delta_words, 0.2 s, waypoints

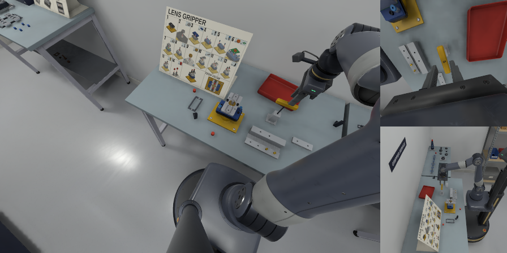R 401 444 334, 0 100 0, 50 0 87, 32. Base. Head 30 64. Camera 611, 0 90 44, 100 0 0

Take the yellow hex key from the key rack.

R down 6 away 1 B500500500 E499500
